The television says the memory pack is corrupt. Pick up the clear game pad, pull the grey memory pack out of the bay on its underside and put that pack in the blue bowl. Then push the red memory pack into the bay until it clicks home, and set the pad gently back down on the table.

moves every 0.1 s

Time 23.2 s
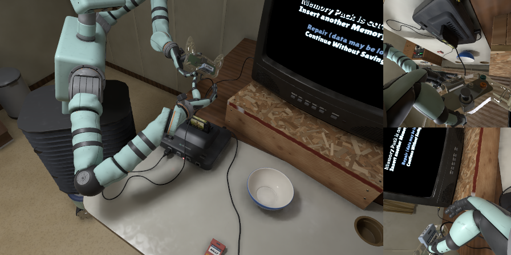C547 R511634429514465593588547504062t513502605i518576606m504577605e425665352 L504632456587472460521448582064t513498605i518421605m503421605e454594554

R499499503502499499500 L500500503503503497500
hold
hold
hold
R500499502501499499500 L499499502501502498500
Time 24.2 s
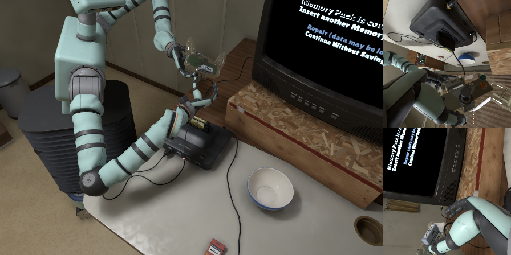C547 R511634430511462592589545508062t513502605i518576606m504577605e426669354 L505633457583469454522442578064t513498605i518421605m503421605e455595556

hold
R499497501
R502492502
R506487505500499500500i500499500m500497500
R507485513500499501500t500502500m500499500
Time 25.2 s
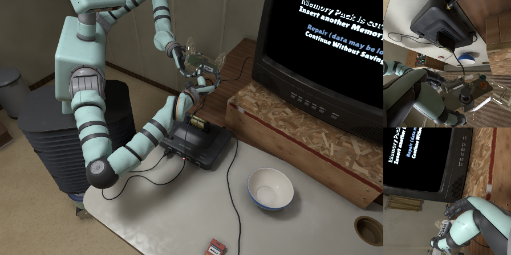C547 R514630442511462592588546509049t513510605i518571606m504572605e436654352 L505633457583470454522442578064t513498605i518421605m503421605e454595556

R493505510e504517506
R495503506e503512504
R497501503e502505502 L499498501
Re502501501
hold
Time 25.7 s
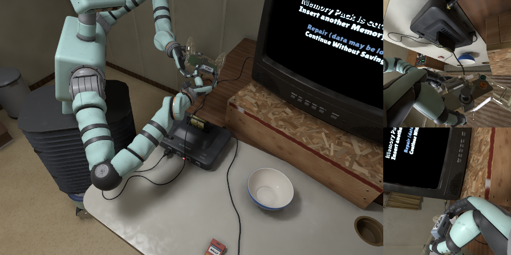C547 R513632445511462592588546509058t513504604i518574606m504574605e437659354 L505633457583470454522442578064t513498605i518421605m503421605e454595556

Rt500504500i500499500m500497500
Rt500510500i500494500m500492500
R498498501t500513500i500490500m500488500
Rt500512500i500490500m500488500
Rt500510500i500489500
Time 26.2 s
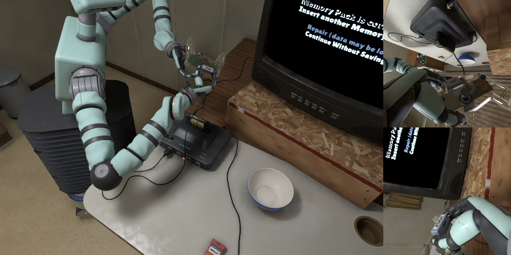C547 R513632445511462592588546509040t513513605i518566606m504565606e437659353 L505633457583470454522442578064t513498605i518421605m503421605e454595556

Rt500505499i500496499m500498499
Rt501519496i500488497m500493498
Rt503532490i499479494m500488496
Rt503535488i499477494m500487496
Lt500464494m501513499
Rm500487496
Rt503535488i499477494m500486496
Ri499476494
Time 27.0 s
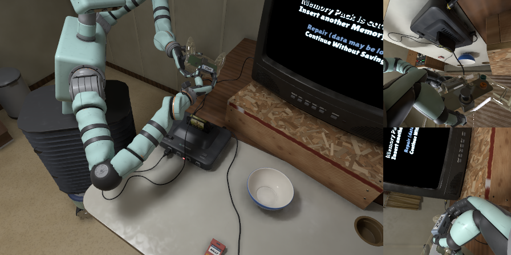C547 R513632445511462592588546509037t512515604i517565605m503564605e437659353 L505633457583470453523442578064t513498605i518421605m504421605e454595556

hold
R499497501
R500496499
R501494497
R502491495
R504489492
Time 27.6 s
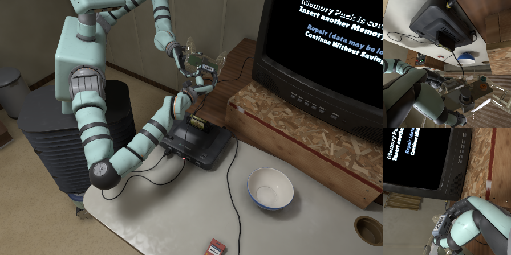C547 R513630444511462592588546509037t510515604i516565605m503564605e437656352 L505632456583469454522442578064t512498605i518421605m504421605e454595556

R507487488
R509488479499500499500t506537487m502484495
R511492470497500499500
R510503463493498498500
R508513458490497496500 Lt503464494m499513499
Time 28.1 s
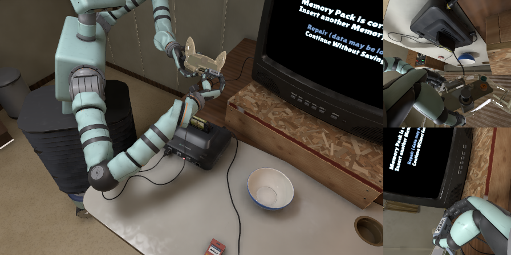C547 R519628430509467594589545507037t511514605i517564605m504564606e435662354 L505633457583469454522442578064t511498605i518421605m504421605e454595556

R508519455489497496500
R508521456488496496500
R509519462486496495500
R511517468485496495500
R512513475484496495500
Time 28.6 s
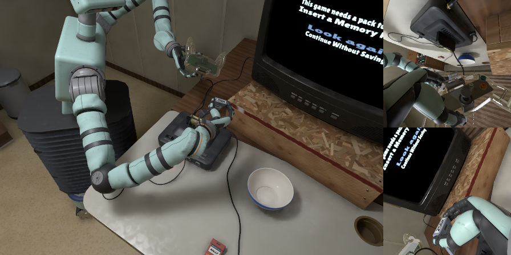C547 R524640408500490600592539504037t511514605i517564605m504564606e435667356 L505633457583470454522442578064t513498605i518421605m503421605e454595556

R513509481483495495500
R514508484482495495500
R514507484482496494500
R513507484482496494500
R513507485482496494500
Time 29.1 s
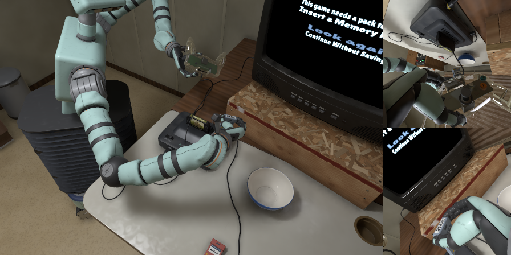C547 R532647397491524597595530502037t512514605i517564605m504564606e444658356 L505633457583470454522442578064t513498605i518421605m503421605e454595556

R512507486483496495500
R512507486483496495500t503537487
R512507486483496495500
R512507486482495494500
R513508486482495494500
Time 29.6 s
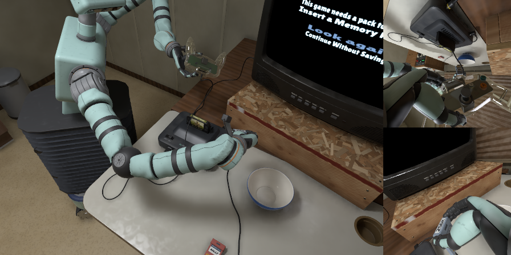C547 R540654389486554583598521503037t511514605i517564605m504564606e454651360 L505633457583470454522442578064t513498605i518421605m503421605e454595556

R513508486482496494500
R512508486482496494500
R512508486482496494500
R512509486482495494500
R513509487482495494500
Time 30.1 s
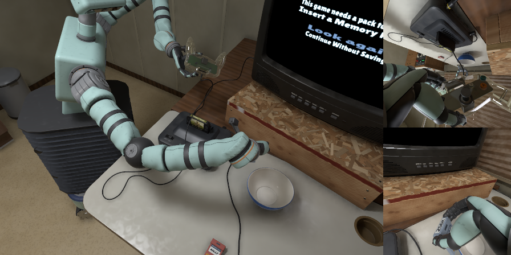C547 R548660379487580559599512507037t511514605i517564605m504564606e462646365 L505633457583470454522442578064t513498605i518421605m503421605e454595556

R513509487482495494500
R512508487482496494500
R512509487482496494500
R512509487482495494500
R512509487482495493500
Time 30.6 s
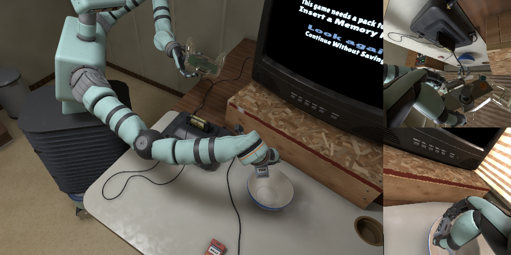C547 R556667370491596528599505514037t511514605i517564605m504564606e468644371 L505633457583470454522442578064t513498605i518421605m503421605e454595556

R513510487482495493500
R512510487482495494500
R511508489483496494500
R508506492487497495500
R504503495492498497500
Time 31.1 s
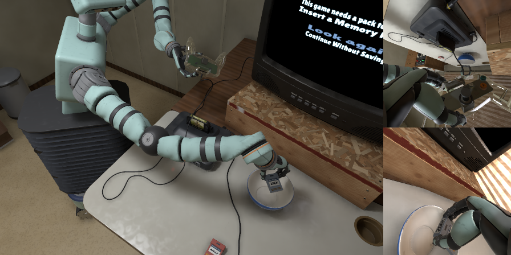C547 R563673362500600498598500522037t511514605i517564605m504564606e471644374 L505633457583470454522442578064t513498605i518421605m503421605e454595556

R501500499496499498500
hold
R498498501
hold
R498499501
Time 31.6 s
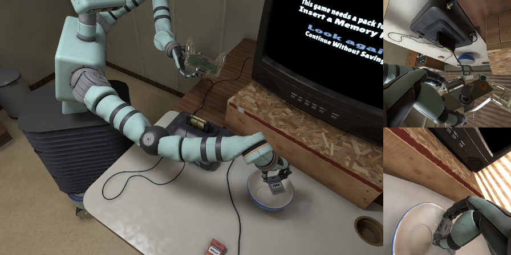C547 R564674361502600495597500523037t511514605i517564605m504564606e471644374 L505633457583470454522442578064t513498605i518421605m503421605e454595556

R497508502
R496518504501501499500
R496527504502502499500
R496531504502502499500
R496528504
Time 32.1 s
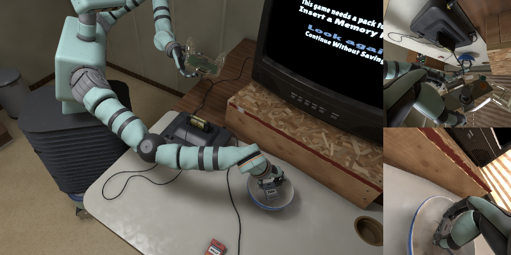C547 R563688362503600497598498521037t511514605i517564605m504564606e469651373 L505633457583470454523442578064t513498605i518421605m503421605e454595556

R496520503
R497512502
R498506502t502529492i501483496m500488497
R498502501t501510499i500494499m500496499 Lt503464494
Rt500499500i500501500m500501500
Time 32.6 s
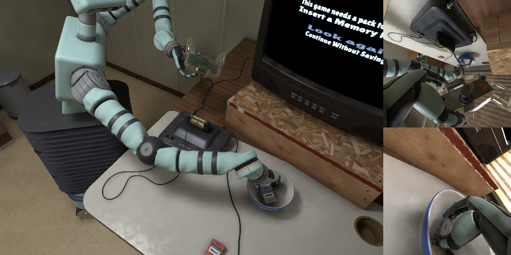C547 R563693363503600497598498521039t511513605i517564606m504565606e468655373 L505633457583470454522442578064t513498605i518421605m503421605e454595556

Rt500499500
Rt500499500i499502500m500502500
Rt500499500i499502500m500502500
Rt500494499i500506500m500506500
Rt501492499i501509499m500509499
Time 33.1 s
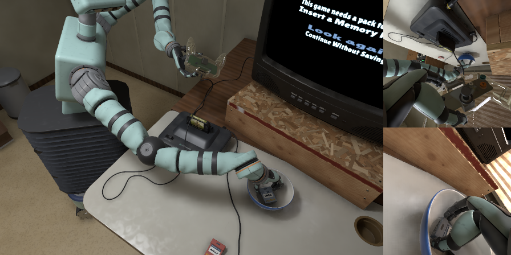C547 R563694362503600497598498521048t511508604i516569606m504569606e468655373 L505633457583470454522442578064t514498605i518421605m503421605e454595556

Rt502494500i501507500m500506500
Rt502498500i501502500m500502499 Lt500464494
R498497501t501501500
R498493501
R498486501
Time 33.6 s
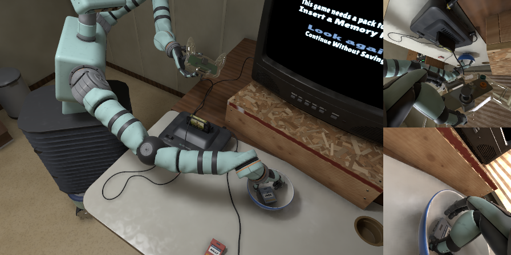C547 R563692362503600497598498521055t512505604i518573605m504573605e468655373 L505633457583470454522442578064t514498605i518421605m503421605e454595556

R498477501
R497469501501501500500
R494465498500502500500
R490467492499504500500t500498500i500503500m500502500
R482475484498508500500t500495500i500505500m500505500
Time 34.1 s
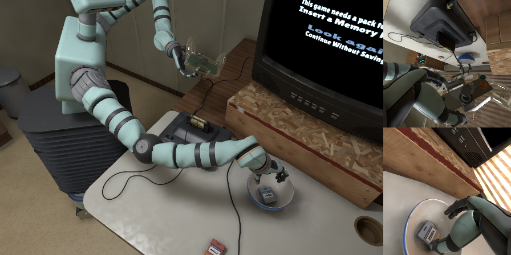C547 R560677360503600496599498515056t512505604i518574605m504574605e466649370 L505633457583470454522442578064t514498605i518421605m503421605e454595556

R475483477498512501500 Lt499464494m501513499
R469489471497515501500
R465492467497517501500
R465496467497517502500
R466500468497517502500
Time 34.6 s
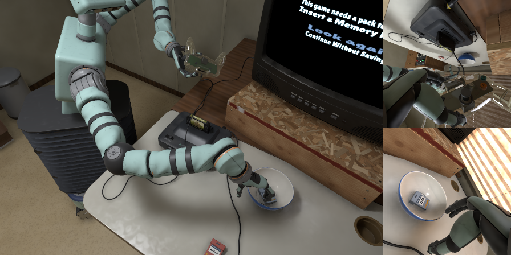C547 R543673342499599490599500486064t512501604i518578605m504578605e450643356 L505633457583470454522442578064t513498605i518421605m504421605e454595556

R467505469497517501500
R468509471496516501500
R469513471496516502500
R469515471497516502500
R471515474497515502500
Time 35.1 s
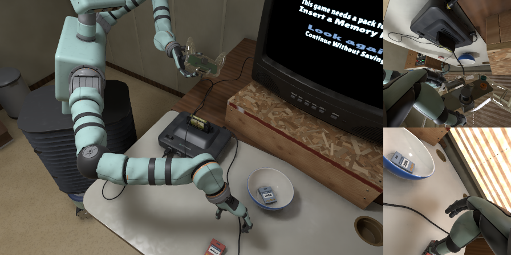C547 R526681326492599486590500456064t512501604i518578605m504578605e435637350 L505633457583470453523442578064t512498605i518421605m504421605e454595556

R475512478497513501500
R481508485498509501500
R487504491498506501500
R493501496
hold
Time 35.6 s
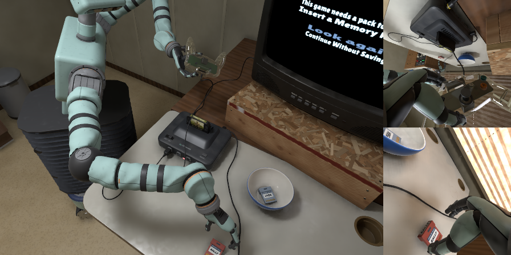C547 R520685319489598484583500445064t512501604i518578605m504578605e430637348 L505633457583470454522442578064t512498605i518421605m504421605e454595556

hold
hold
R497503500 Lt502464494m499513499
R497509499
R497516498
R497520497
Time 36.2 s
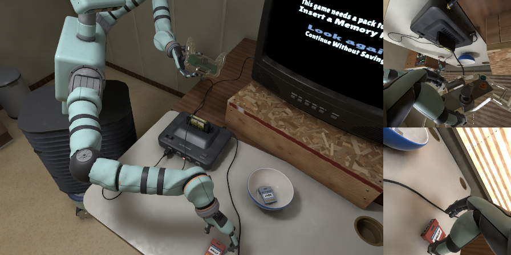C547 R519689318489598483583500445064t512501604i518578605m504578605e430640348 L505633457583470454522442578064t513498605i518421605m503421605e454595556

R496519497
R497515497500499500500
R497510498
R497505500
hold
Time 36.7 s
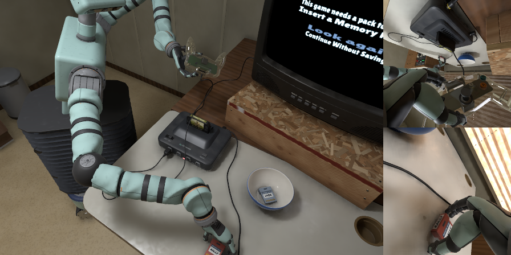C547 R519698317489598483584500446064t512501604i518578605m504578605e430644348 L505633457583470454522442578064t513498605i518421605m503421605e454595556

hold
hold
Rt501507500i500495500m500494500
Rt501513500i500489500m500489500
Rt500513500i500488500m500488500
Rt500512500i500488500m500488500
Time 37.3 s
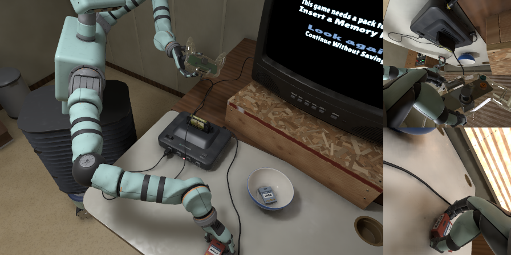C547 R519698317489598483584500446047t513511604i517571605m504569605e430644348 L505633457583470454522442578064t513498605i518421605m503421605e454595556

Rt500510500i500488500m500489500
Rt500499500i500494500m500501500
Rt501511498i500494499m500498499
Rt502525494i500487498m500494498
Rt503534489i500481495m500490497
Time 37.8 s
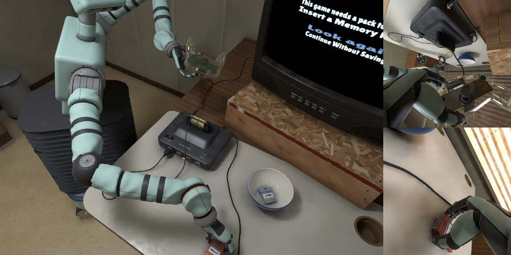C547 R519698317489598483584500446038t513515604i517566605m504565605e430644348 L505633457583470454522442578064t513498605i518421605m503421605e454595556

Rt502531490i500480495m500489497
Rt503533489i500477494m500486496
hold
hold
hold
R498494501
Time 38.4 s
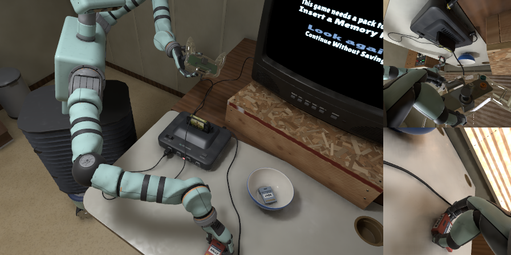C547 R519698317489598483584500446037t513515604i518566605m504565605e430644348 L505633457583470454522442578064t513498605i518421605m503421605e454595556

R498488501
R499480504502500500500
R498475508505501499500
R497474515509501499500
R497476521513501499500
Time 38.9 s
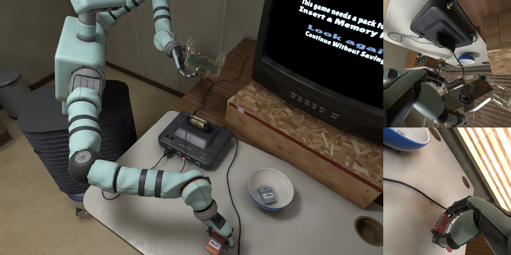C547 R519688320490599491583503445037t513515604i518565605m504564605e429639348 L505633457583470454522442578064t513498605i518421605m503421605e454595556

R498479525517501498500
R498480528518501498500
R497481529519501498500
R497482529520501498500
R497483528519501498500
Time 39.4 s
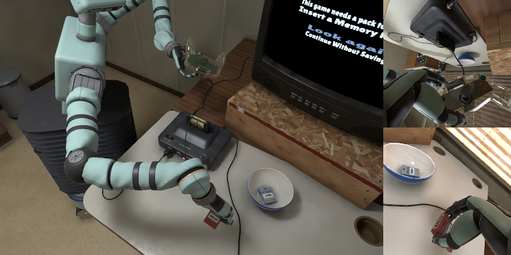C547 R518679336494597525583519447037t513515604i518565605m504564605e427638347 L505633457583470454522442578064t513498605i518421605m503421605e454595556

R498483527518501498500
R498483528518501498500
R497483529519501497500
R497483529519501497500
R498483529519501498500
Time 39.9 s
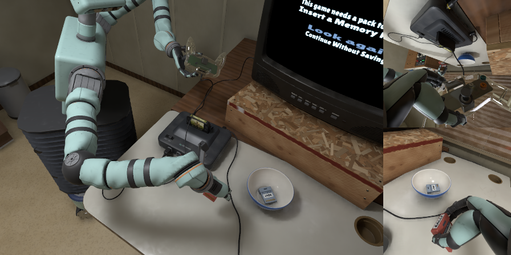C547 R518670352499583556583532454037t513515604i518565605m504564605e426640347 L505633457583470454522442578064t513498605i518421605m503421605e454595556

R498483530520501498500
R497483530520501498500
R497483530520501498500
R498484530520501497500
R498484530520502497500 Lt500464494m501513499
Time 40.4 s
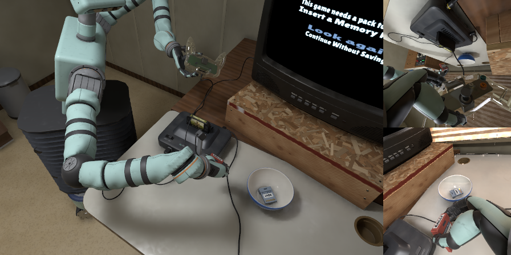C547 R518661369504558582584543466037t513515604i518565605m504564605e424644347 L505633457583470454522442578064t513498605i518421605m503421605e454595556

R498483530519502498500
R498483530519501498500
R498484530520501497500
R498484530520501497500
R498484530519501498500e502521505
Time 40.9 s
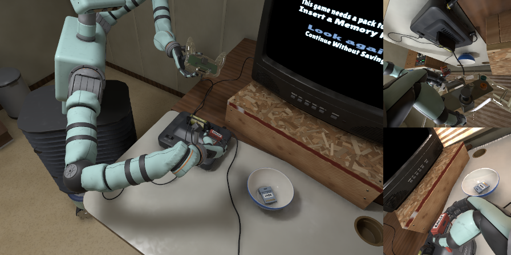C547 R518651386508525597585549481037t513515604i518565605m504564605e422652348 L505633457583470454522442578064t513498605i518421605m504421605e454595556

R498484531519501498500
R498484531519501497500
R498484531518501497500
R498483533516501498500
R498480537514501498500
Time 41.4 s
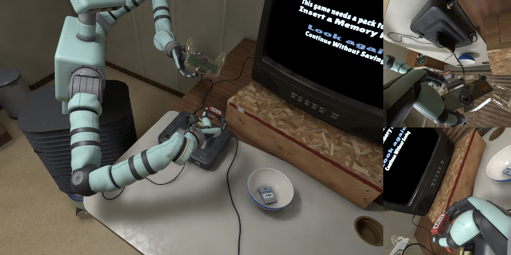C547 R517642403510491599587549496037t513515604i518565605m504564605e423662351 L505633457583470454522442578064t512498605i518421605m504421605e454595556

R499477541513501498500
R499475544512501498500
R499474546511501499500
R499475545511500499500 Lt502465494
R498478543510501498500
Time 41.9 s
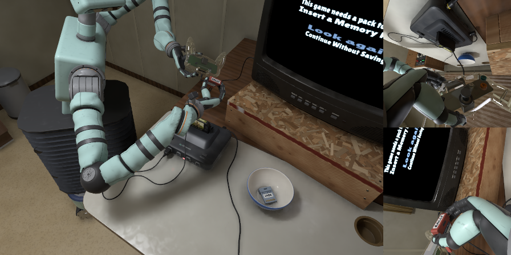C547 R518629427511468594588547506037t513515604i518565605m504564605e431658352 L505633457583470454522442578064t513498605i518421605m504421605e454595556

R497486536507501499500
R495493528504500499500
R494498518
R495501510
hold
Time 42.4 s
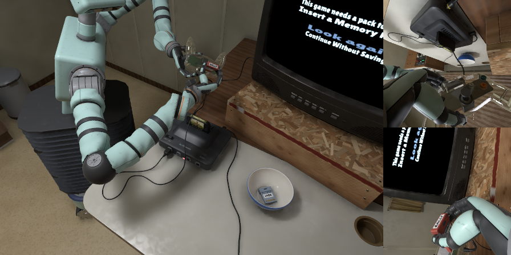C547 R516626440511461591589545509037t513515604i518565605m504564605e436644350 L505633457583470454522442578064t513498605i518421605m504421605e454595556

R498499501500500500500
hold
R498498501
hold
hold
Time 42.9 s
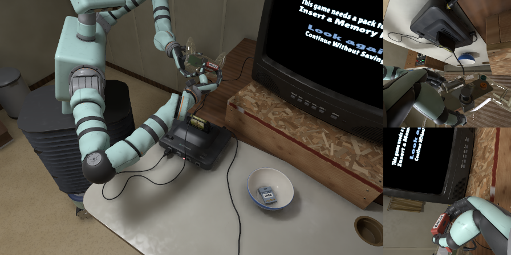C547 R516626441511461591589545509037t513515604i518565605m504564605e436644350 L505633457583470454522442578064t513498605i518421605m504421605e454595556

R498500501503500503500
R498503501506500506500
R497504501506499507500
R497503501506499506500
R497502502504499504500
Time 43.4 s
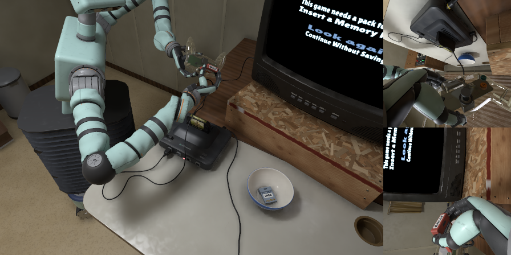C547 R516628441514454587584552514037t513515604i518565605m504564605e436646350 L505633457583470454522442578064t513498605i518421605m504421605e454595556

R496502503
R497501502500500500500
R498501501
R499501500
R499501500
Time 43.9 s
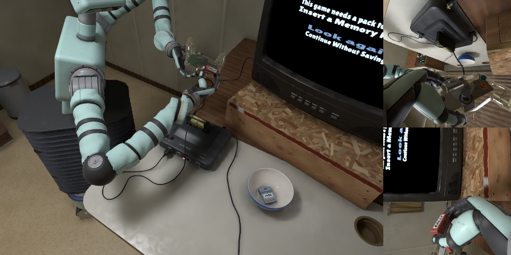C547 R516630441514453587583553515037t513515605i518565605m504564605e436647350 L505633457583470454522442578064t513498605i518421605m504421605e454595556

R498500501498501498500
R497498502495501495500
R496497503494501494500
R496496503495502495500
R496497503496501496500
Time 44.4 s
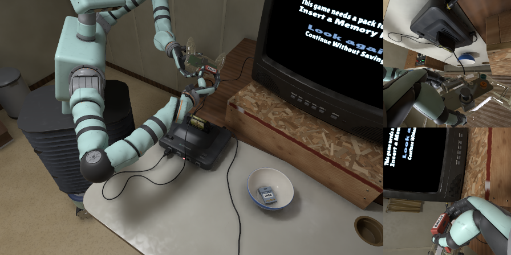C547 R515630442513458590587548510037t514515605i518565605m504564605e436640350 L505633457583470454522442578064t514498605i518421605m504421605e454595556

R496498504496500497500
R496498504497500498500
R496498504
R495498504t502534488i499478495m501488497
R495499503
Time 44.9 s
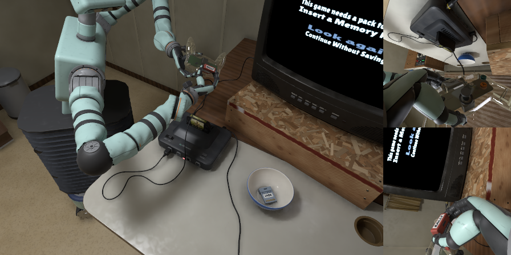C547 R514630444511462592589546508037t513515605i518565605m504564605e436633350 L505633457583470454522442578064t514498605i518421605m504421605e454595556

hold
hold
hold
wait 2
R497497501
hold
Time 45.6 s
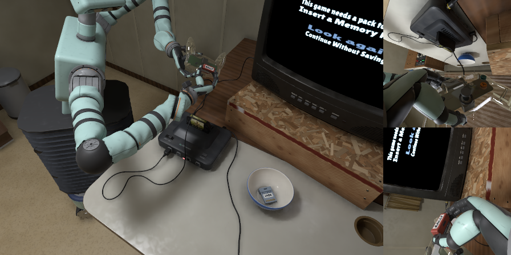C547 R513630444511462592589546508037t512515604i518565605m505564605e436632350 L505633457583470454522442578064t514498605i518421605m504421605e454595556

hold
hold
R496500502
R495502504
R495503506
R494503506
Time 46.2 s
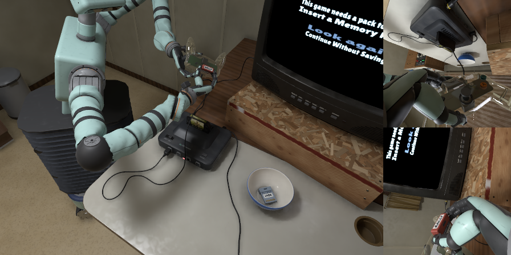C547 R513632445512461591589546508037t512515604i518565605m505564605e437629351 L505633457583470454522442578064t514498605i518421605m504421605e454595556

R494503505t504535487i499475493m499485496
R494503505 Lt501464494m499513499
R494501504
hold
R497496500
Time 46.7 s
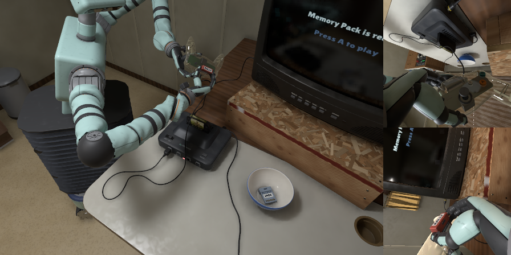C547 R512634447512461591589546508036t517516604i517566605m503564605e438627351 L504633457583470453523442578064t514498605i518422605m504421605e454595557

R499493498
R500492496e498503499
R500492496e498507498
R499494497e499507499
Re500503500
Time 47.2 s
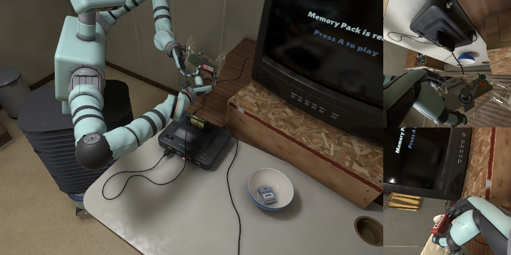C547 R513631445511462592589546508037t513515604i516565605m503564605e437628351 L505632456583469454522442578064t514498605i518421605m503421605e454595556

hold
hold
Rt503535488
Rt502525493i501482496m501491497
Rt501506499i501497499m501501499
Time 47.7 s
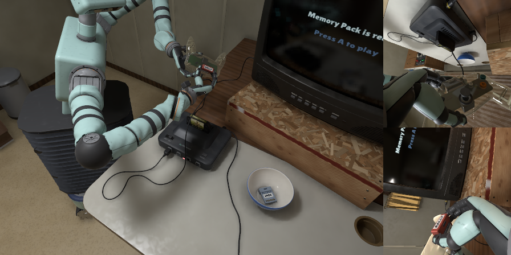C547 R513631445511462592589546508037t512515604i517565605m503564605e437628351 L505633456583469454522442578064t513498605i518421605m503421605e454595556

Rt501492500i501507500m500509500 Lt500464494m500512499
Rt501490500i500509500m500510500
Rt501489500i501509500m500509500
Rt500494500i500504500m500504500
Rt500498500m500501500
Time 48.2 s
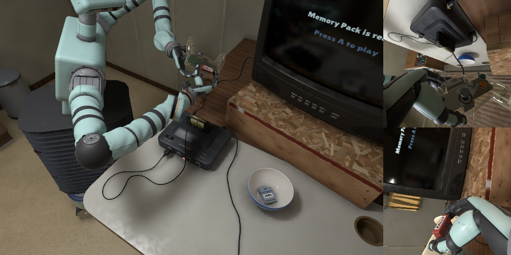C547 R513631445511461592589546508058t513504605i518575605m503574605e437628351 L505633457583470454522442578064t513498605i518421605m503421605e454595556

hold
R499495498
R502492494499499501500t500497500i500503500m500503500
R504491485t500492500i500508500m500509500e495575499
R503494476500500501500t500487499i500513499m500514500e492582505
